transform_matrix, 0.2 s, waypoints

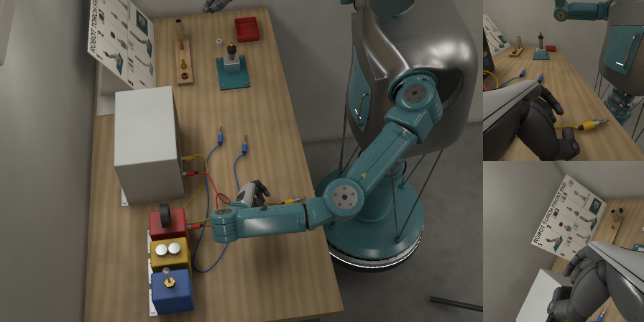R 565 -75 375, 67 70 -24, 47 -66 -59, 13, tips 17 27 106, 17 67 108, 6 43 74. L 449 314 39, -70 -12 -70, -16 99 -1, 14, tips 17 -26 107, 17 -68 108, 6 -43 74. Base. Camera 579 1054 1244, -4 -59 -80, -99 11 -3
right matrix: 0.573 0.465 0.675 0.565 -0.287 -0.657 0.697 -0.075 0.768 -0.593 -0.243 0.375; gripper: 0.013; thumb: 0.017 0.027 0.106; index: 0.017 0.067 0.108; middle: 0.006 0.043 0.074
left matrix: -0.696 -0.157 -0.701 0.449 -0.106 0.988 -0.116 0.314 0.710 -0.006 -0.704 0.039; gripper: 0.014; thumb: 0.017 -0.026 0.107; index: 0.017 -0.068 0.108; middle: 0.006 -0.043 0.074
base: 0.000 0.000 0.000

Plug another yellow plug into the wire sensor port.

right matrix: 0.573 0.465 0.674 0.565 -0.287 -0.657 0.697 -0.075 0.767 -0.593 -0.243 0.374
left matrix: -0.699 -0.158 -0.697 0.449 -0.113 0.987 -0.112 0.315 0.706 0.000 -0.708 0.034
